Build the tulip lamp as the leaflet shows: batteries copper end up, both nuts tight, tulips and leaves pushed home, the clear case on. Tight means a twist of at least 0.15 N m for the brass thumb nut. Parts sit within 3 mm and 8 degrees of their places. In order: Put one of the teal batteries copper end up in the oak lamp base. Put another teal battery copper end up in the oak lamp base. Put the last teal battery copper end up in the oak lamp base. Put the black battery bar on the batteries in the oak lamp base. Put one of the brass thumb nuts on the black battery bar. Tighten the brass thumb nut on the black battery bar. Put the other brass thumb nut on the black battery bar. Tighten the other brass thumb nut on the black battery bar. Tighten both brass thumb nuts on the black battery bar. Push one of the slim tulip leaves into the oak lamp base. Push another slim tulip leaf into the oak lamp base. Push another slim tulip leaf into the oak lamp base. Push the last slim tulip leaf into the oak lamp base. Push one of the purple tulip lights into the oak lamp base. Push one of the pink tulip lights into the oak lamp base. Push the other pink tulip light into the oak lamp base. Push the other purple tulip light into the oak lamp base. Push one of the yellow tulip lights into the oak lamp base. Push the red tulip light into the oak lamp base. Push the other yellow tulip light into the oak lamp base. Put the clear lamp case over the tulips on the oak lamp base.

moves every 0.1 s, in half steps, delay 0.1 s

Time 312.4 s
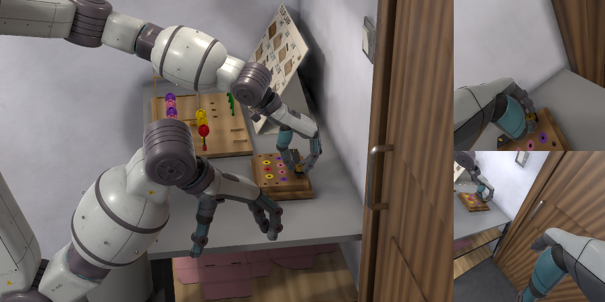C530 R494705528500600501590499543119t521487652i530630654m506630655e399734524 L535749667500600501400500507012t522459652i534425654m509428653e405657697

L503498506498550500500t500481494m500508497
L503500506498550500500t500482494i498511496m500507497
L503500506500552502500t500483494i498510496m499506497
L503498506500556502500t499483495i498510497
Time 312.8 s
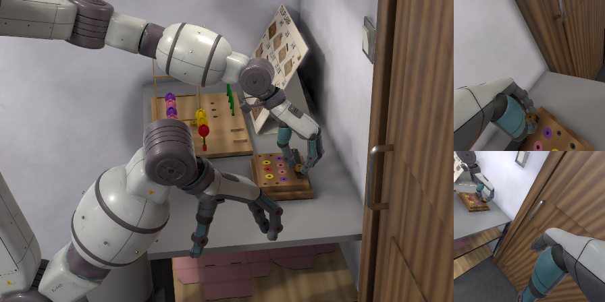C530 R493705528500600501590499543119t521487652i530630654m506630655e399734524 L536749667500600501410499543012t523459653i534425654m509428653e407660693

L505498507500558500500t499484495
L506498505500558500500t500482494i497511496m500507497
L506500503500560502500
L504500498500550502500
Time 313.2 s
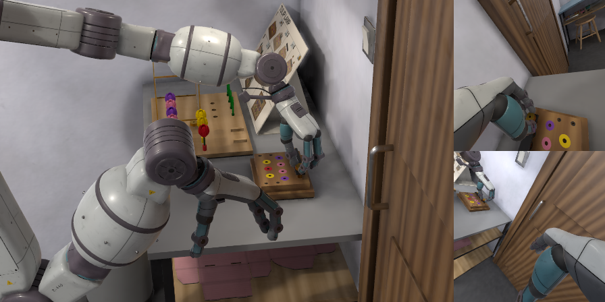C530 R494705528500600500590499543119t521487652i530630654m506630655e399734524 L536749668500600501435500576012t522459653i534425654m508428653e417663680

L502498496500526502500
hold
Lt500479493m500507497
Li498511497m500508497
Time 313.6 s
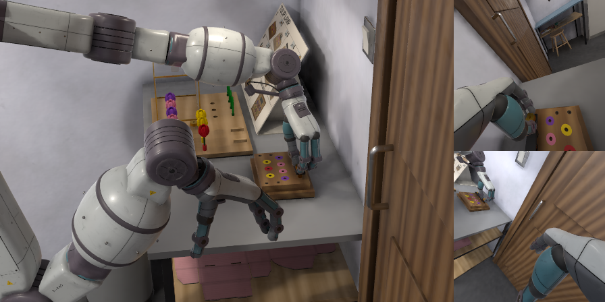C530 R494705528500600500590499543119t521487652i530630654m506630655e399734524 L536749668500600500449500586013t522460653i533425654m509428653e423662673

Lt500485496i499509498m500505498
Lt500487496i499508498
L502498496t500486496
Lt500486496m500504498
